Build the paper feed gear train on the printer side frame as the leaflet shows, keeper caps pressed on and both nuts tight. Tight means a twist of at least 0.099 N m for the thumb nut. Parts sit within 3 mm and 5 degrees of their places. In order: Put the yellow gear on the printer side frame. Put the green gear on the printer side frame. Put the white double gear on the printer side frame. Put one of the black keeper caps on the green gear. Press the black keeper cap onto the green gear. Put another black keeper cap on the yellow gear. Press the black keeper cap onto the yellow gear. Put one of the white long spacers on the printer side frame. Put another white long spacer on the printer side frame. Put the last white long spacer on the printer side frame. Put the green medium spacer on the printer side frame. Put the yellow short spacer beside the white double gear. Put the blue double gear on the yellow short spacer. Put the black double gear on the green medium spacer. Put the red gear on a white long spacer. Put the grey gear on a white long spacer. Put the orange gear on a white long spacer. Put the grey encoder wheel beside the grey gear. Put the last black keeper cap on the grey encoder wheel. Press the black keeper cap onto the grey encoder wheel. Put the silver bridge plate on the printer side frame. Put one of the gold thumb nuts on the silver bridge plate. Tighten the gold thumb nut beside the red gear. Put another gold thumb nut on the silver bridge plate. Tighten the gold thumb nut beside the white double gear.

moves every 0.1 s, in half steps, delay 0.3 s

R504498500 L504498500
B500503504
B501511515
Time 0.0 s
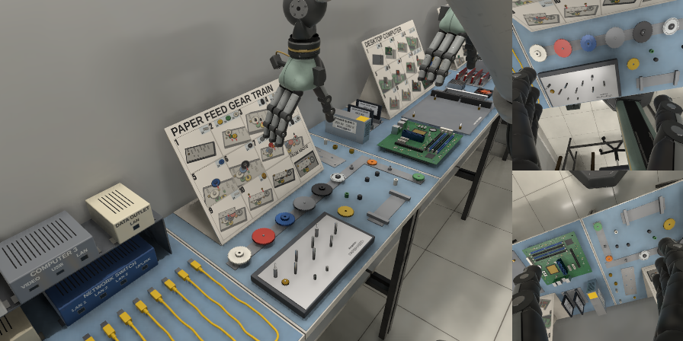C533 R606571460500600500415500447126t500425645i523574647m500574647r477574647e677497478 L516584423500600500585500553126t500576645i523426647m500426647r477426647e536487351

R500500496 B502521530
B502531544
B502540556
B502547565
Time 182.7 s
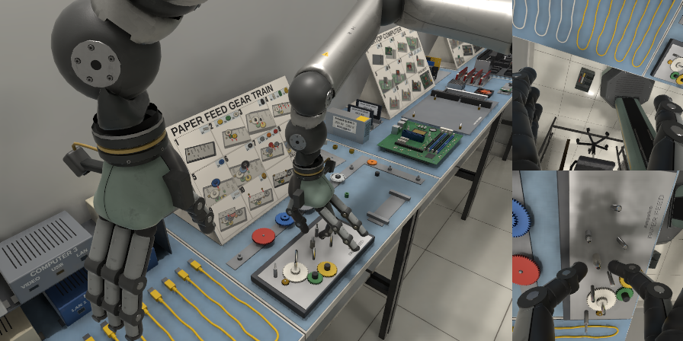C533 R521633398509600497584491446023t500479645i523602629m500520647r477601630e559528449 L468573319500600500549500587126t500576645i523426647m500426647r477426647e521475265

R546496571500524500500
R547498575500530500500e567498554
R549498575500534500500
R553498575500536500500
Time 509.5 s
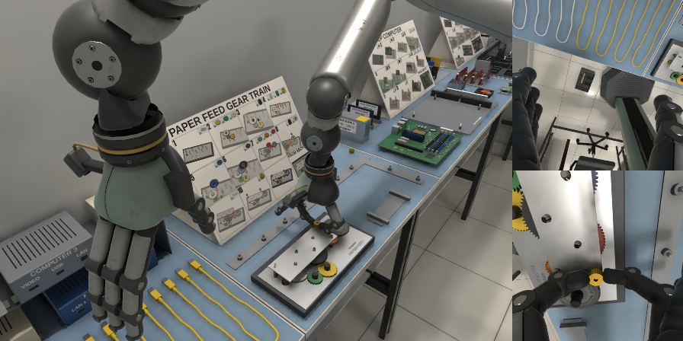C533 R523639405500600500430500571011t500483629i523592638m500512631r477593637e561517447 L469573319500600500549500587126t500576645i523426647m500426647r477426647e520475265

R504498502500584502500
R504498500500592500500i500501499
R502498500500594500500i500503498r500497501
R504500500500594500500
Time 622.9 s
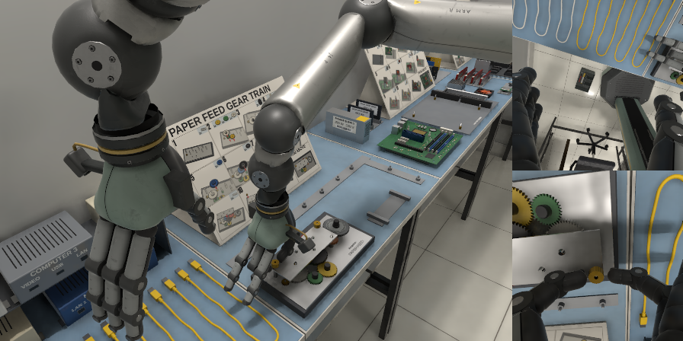C533 R499639377500600500437500422021t500480629i523598633m500518631r477602629e545533424 L469573319500600500549500587126t500576645i523426647m500426647r477426647e520475265

R504498500498404500500
R504500502498404500500i500504496e500490492
R504498502500402502500e500498498
R504500504500414500500e498504500
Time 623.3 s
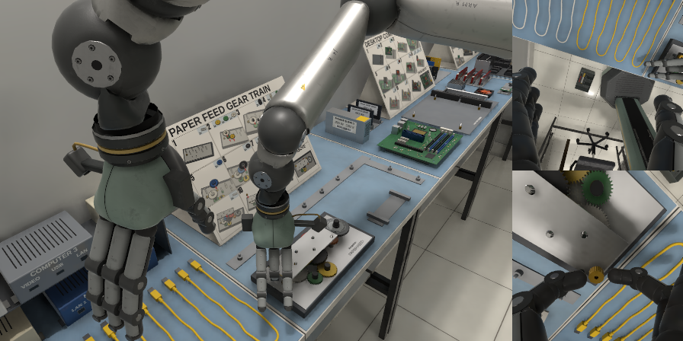C533 R499639377500600500514500401021t500480629i523599632m500518631r477603629e545525419 L469573319500600500549500587126t500576645i523426647m500426647r477426647e521476266

R504498502500432500500e500500496
R502498502500458500500e500494494
R504500502500482500500
R502496500
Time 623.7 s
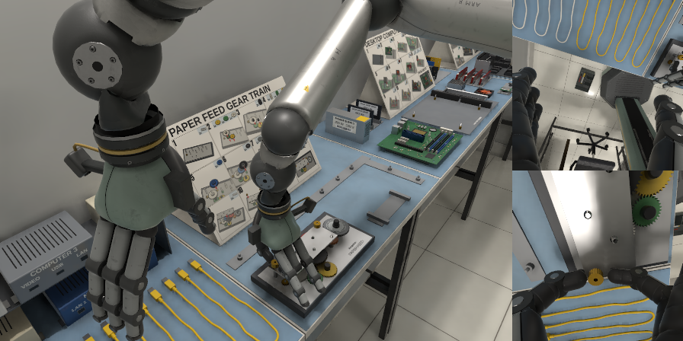C533 R499639377501600500573499431021t500480629i523599632m500518631r477603629e545524419 L469573319500600500549500587126t500576645i523426647m500426647r477426647e521476266

hold
hold
Rt500503500i500503497m500496500
Rt500505500m500495500
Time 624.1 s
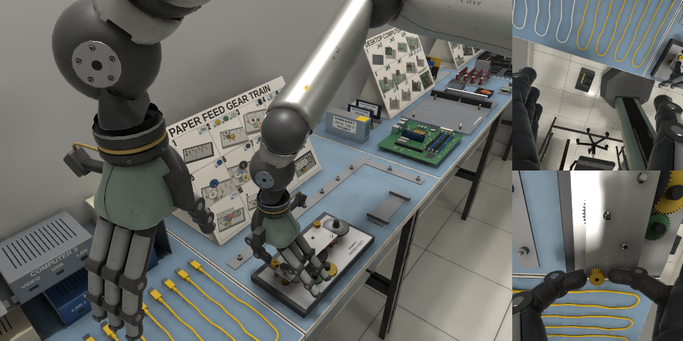C533 R499639377501600500581499442021t500480629i523599632m500518631r477603629e545523419 L469573319500600500549500587126t500576645i523426647m500426647r477426647e521476266

Rm500495500
Rt500504500m500495500
Rt500498500m500495500
Rt500499500m500498499
R504500500t500501498i500502498m500496497r500496503
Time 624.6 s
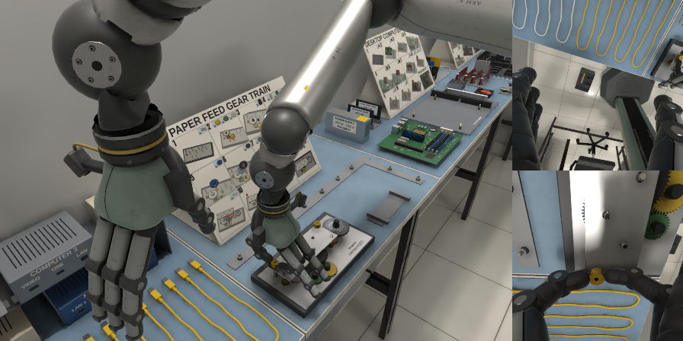C533 R499639377501600500581499442013t500483629i523598633m500514631r477603629e545523419 L469573319500600500549500587126t500576645i523426647m500426647r477426647e521476266

Ri500499501m500497497r500494505
Rt500504499i500498502m500496498r500494505
Ri500498502r500494505
Ri500498502r500494505
Rr500493505
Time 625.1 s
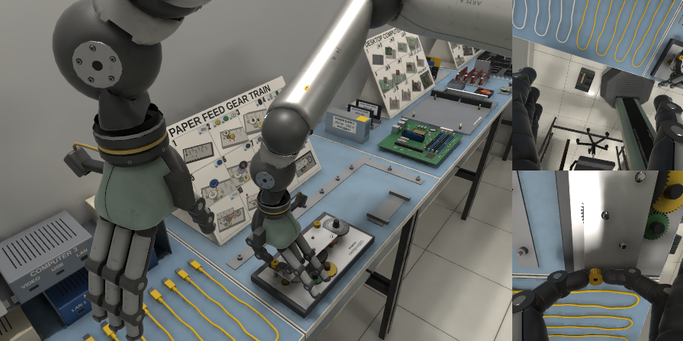C533 R500639377501600500581499441011t500483628i523597634m500512630r477599632e545523419 L469573319500600500549500587126t500576645i523426647m500426647r477426647e521476266

R502498500500512500500t500502499r500496503
R502498500500530500500
R504498500500554500500i500499501r500499501
R502498500500578502500
